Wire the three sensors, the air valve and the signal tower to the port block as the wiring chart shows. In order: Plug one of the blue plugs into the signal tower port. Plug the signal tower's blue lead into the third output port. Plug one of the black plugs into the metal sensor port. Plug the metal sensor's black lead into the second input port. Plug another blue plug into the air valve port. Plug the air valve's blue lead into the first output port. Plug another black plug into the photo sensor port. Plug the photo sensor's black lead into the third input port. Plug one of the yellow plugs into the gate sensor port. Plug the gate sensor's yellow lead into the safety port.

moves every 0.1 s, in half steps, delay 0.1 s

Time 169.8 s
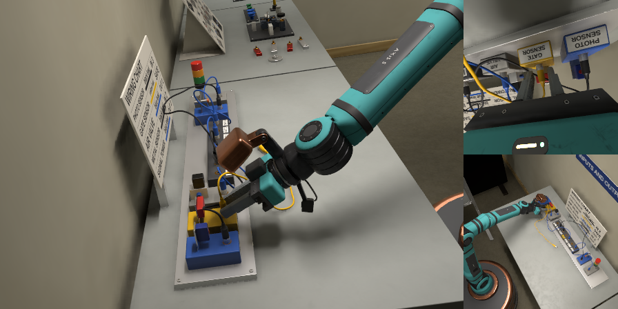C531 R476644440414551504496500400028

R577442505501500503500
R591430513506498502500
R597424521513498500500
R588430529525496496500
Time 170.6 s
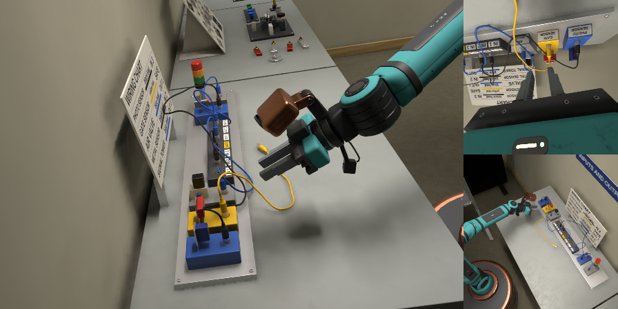C531 R499626446415551511500520402028

R534472547548492486500
R529476549547492483500
R524478550547492483500
R522480551546490481500
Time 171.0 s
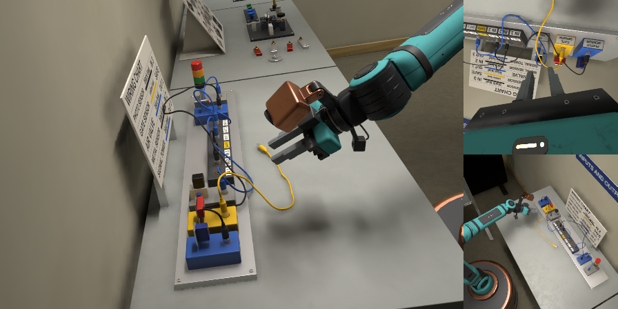C531 R504622452418553519506541409028

R520484550544490478500
R517488551543488478500
R515492551543488476500
R513494552541488475500
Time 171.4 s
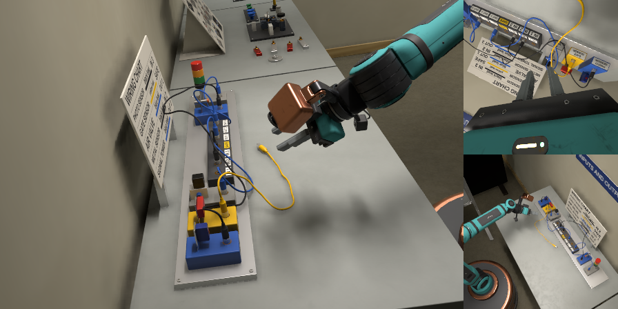C531 R507620460422557528516561422028

R511496549540488472500
R510498548538486472500
R507500550537486469500
R506502551537484469500
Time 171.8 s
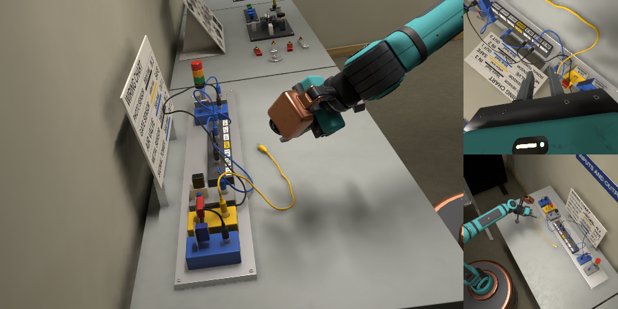C531 R509620468429561536533574441028

R504504551535484468500
R504508551533482468500
R503510550532482467500
R503512550530482464500
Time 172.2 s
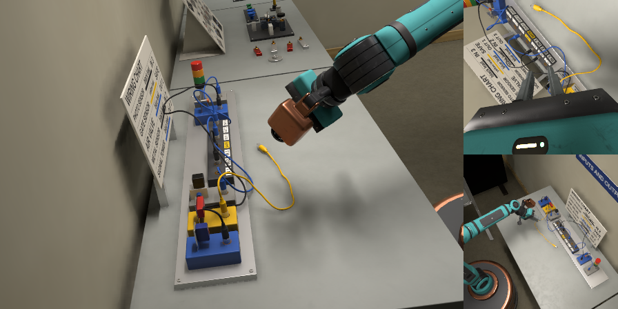C531 R509621476437565542551576460028

R501514549529480464500
R499514549527480463500
R499516549527478463500
R497518548525478462500
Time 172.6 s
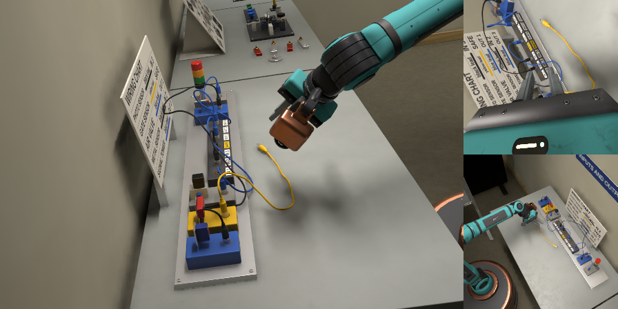C531 R509623484445570546569569478028

R495520547523476462500
R493522547521476461500
R493524547518474462500
R494524545517474461500
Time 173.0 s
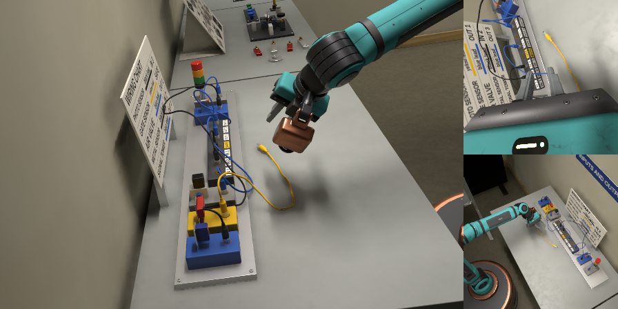C531 R508626490453574548582557493028

R494526545517474461500
R491528546515472461500
R491532546513472460500
R491532548510470461500
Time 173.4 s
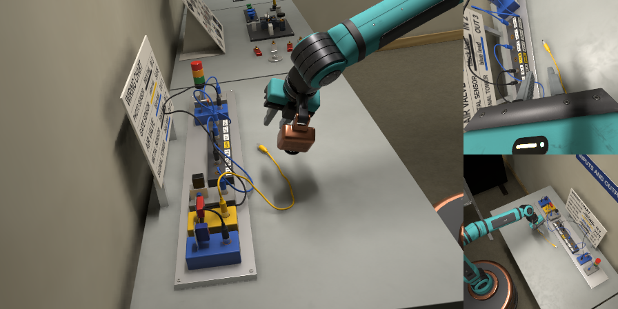C531 R507631497462578549592538511028

R489536545510470461500
R487538546508468462500
R484542548505468463500
R482552549504470467500
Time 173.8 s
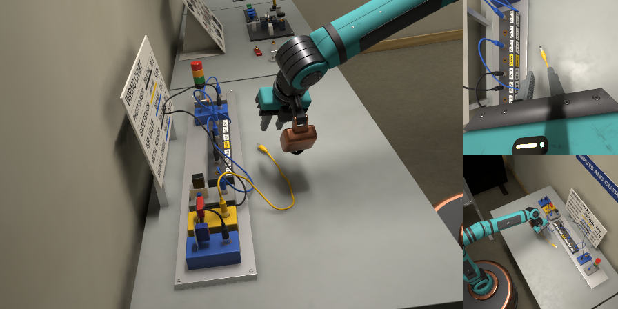C531 R505636504471583548594517528028

R480560548502476471500
R483556540503484482500
R486546531
R493528519
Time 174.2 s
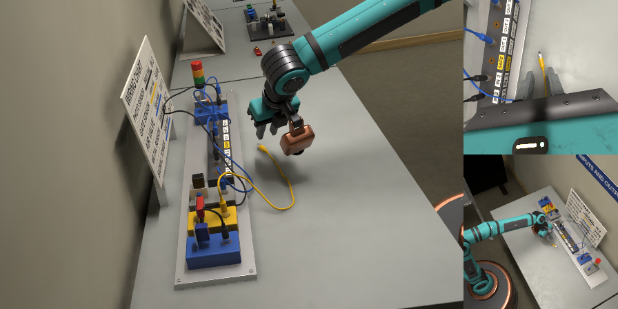C531 R501646513478586545591501542028

hold
hold
R502498501500500500500
hold
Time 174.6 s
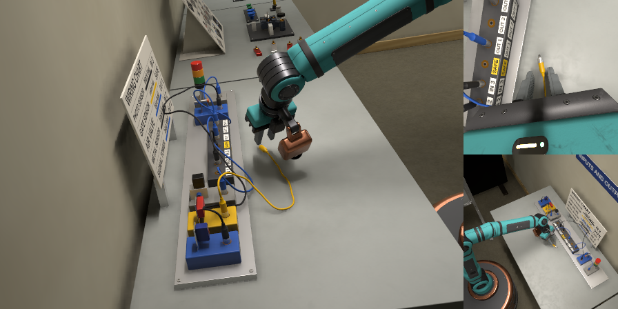C531 R501649514479587545590500543028

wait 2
R502500501
R501504503
R500508504
R500510506
R500510506
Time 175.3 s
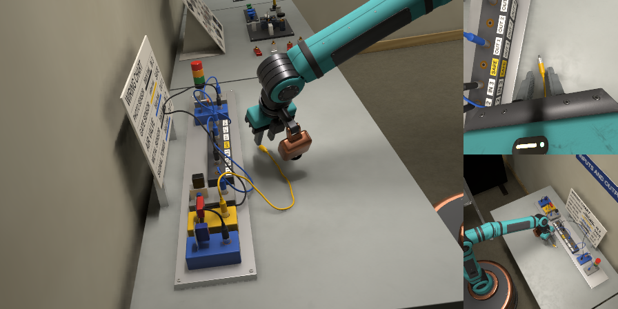C531 R500650515479587545590500543028

R500512506
R500512506
R498512506
R498512506
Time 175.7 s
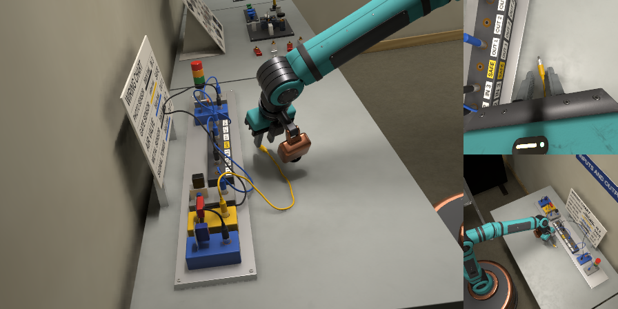C531 R500652516479587545590500543028

R498512506
R500512506
R499512508
R499512508
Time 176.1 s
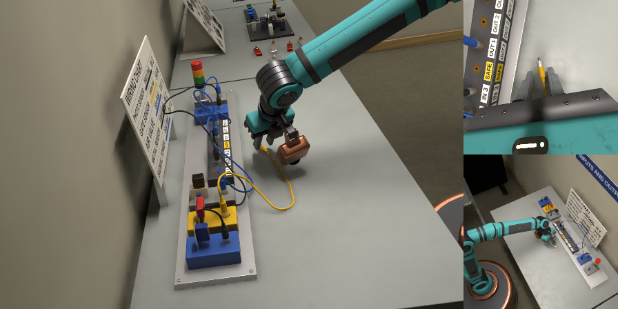C531 R499655517479587545590500543028

R499512508
R500512506
R500510506
R500508506
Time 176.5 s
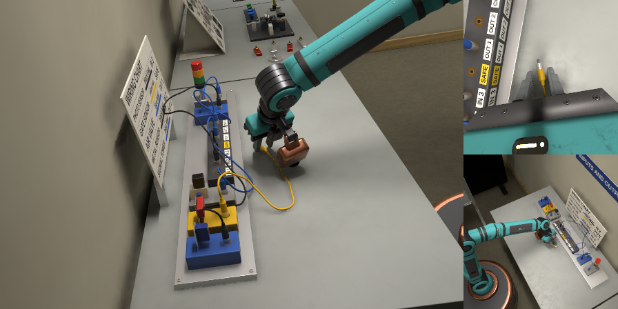C531 R499657518479587545590500543028

hold
hold
hold
hold
R503498499500500500472
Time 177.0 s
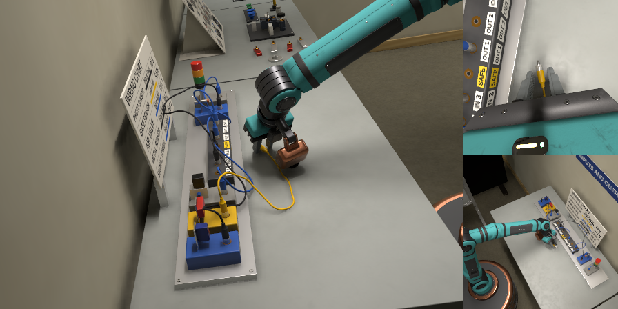C531 R499658519479587545590500543028

hold
hold
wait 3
R502492501
R504484501
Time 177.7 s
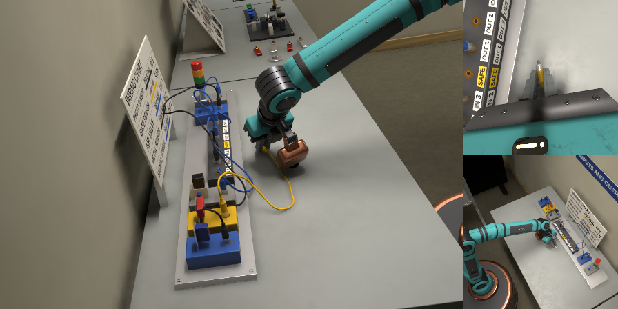C531 R499658519479587545590500543012

R506470502
R510456502
R515444499492504504500
R520436499483508504500
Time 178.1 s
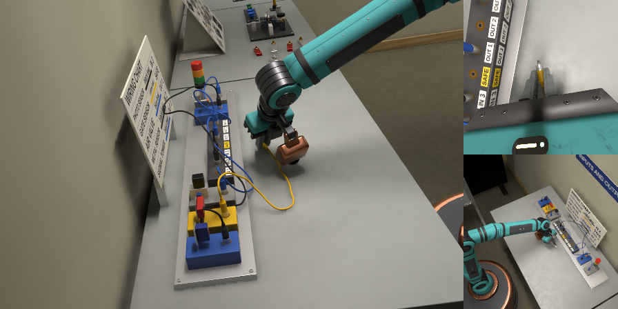C531 R499654519479587545590500543012

R523436496472514507500
R521440495464518510500
R515450493460520511500
R514458492459522512500
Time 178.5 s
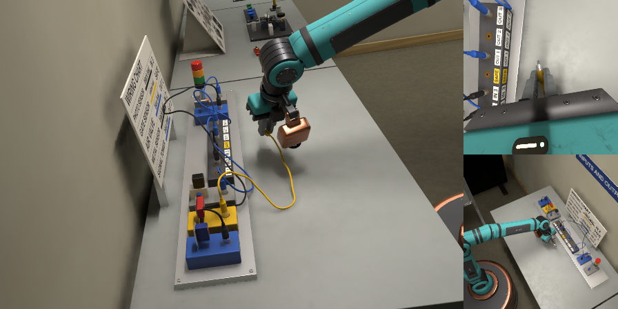C531 R502646519478591536593507537012

R512464492459522512500
R512468492458524514500
R511472493458526514500
R509476493458526514500
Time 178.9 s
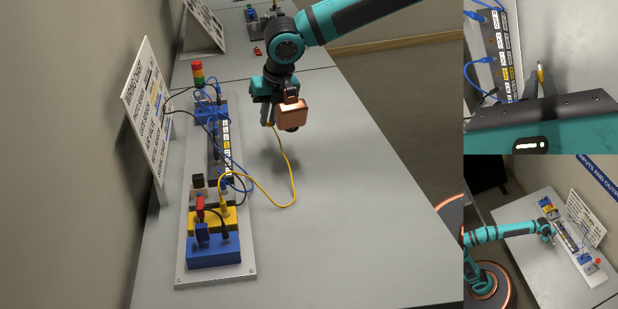C531 R504639518475595516596522520012

R507480494460526515500
R505482493460526515500
R504482495462528516500
R502482494462528516500
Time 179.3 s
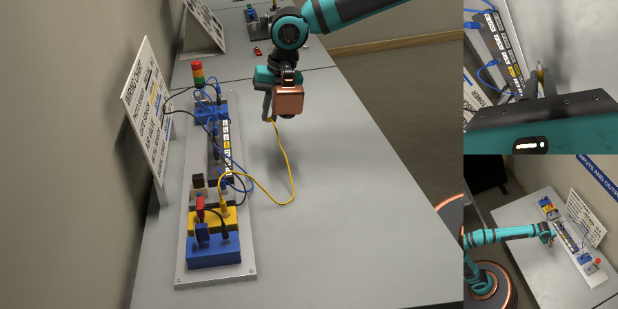C531 R505637517469595501595531503012

R500486496462530516500
R498488495462530516500
R497490497462530516500
R496490494465530515500
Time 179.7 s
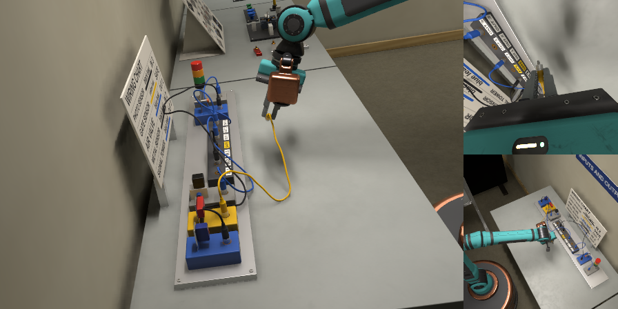C531 R505635516461591487591537481012

R493490495465532515500
R493490495465532515500
R491492496465534515500
R490492498465534515500
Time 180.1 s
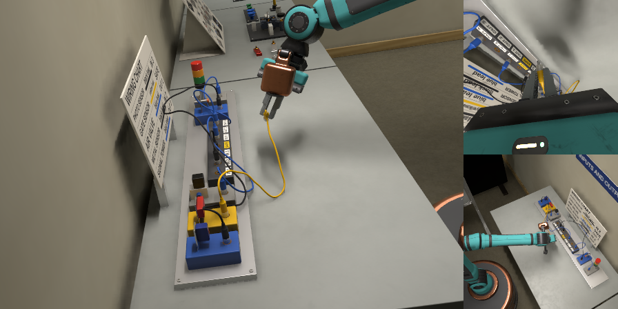C531 R503634515451584478583537459012

R487494500467534515500
R487496500467534513500
R485496499467534513500
R484496498467536513500
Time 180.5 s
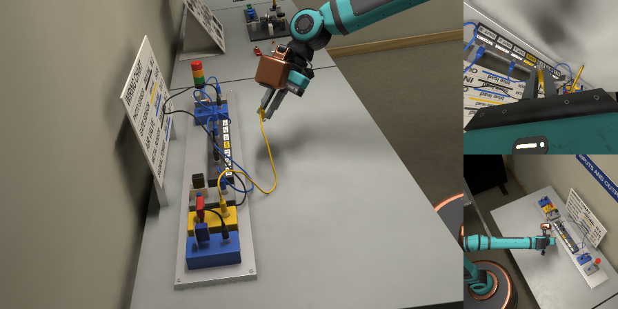C531 R501633515439574472569532435012

R482498497467536513500
R482496497467536513500
R479500499468536511500
R477500500468538511500
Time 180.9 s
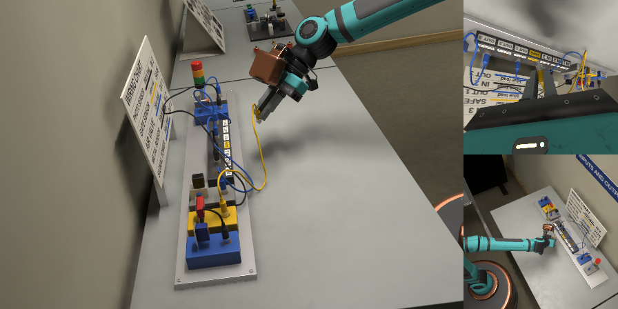C531 R498633515429565473553523418012

R472502500469538510500
R470502500469538510500
R464504499469536510500
R456506496471534508500
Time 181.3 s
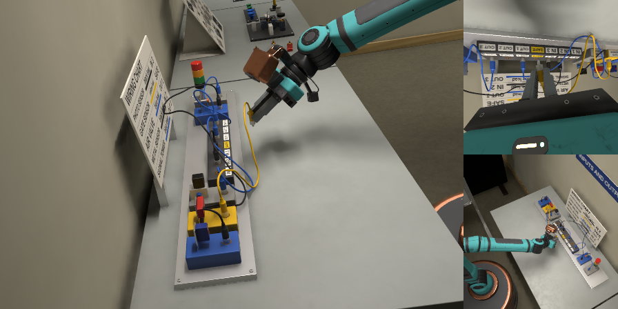C531 R494634515422558477536512408012

R446510495478526507500
R439512492
R431512489
R430512487
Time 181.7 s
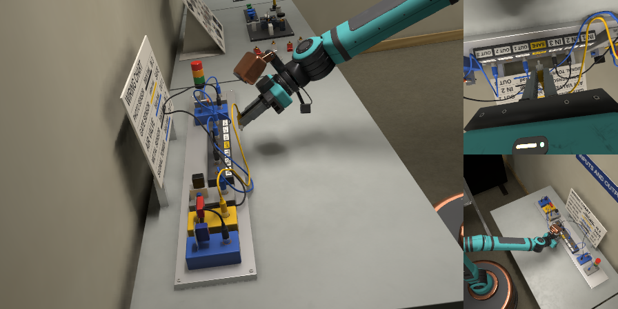C531 R486635515416552482521500402012

R432510487
R441510486
R455506489
R471504493
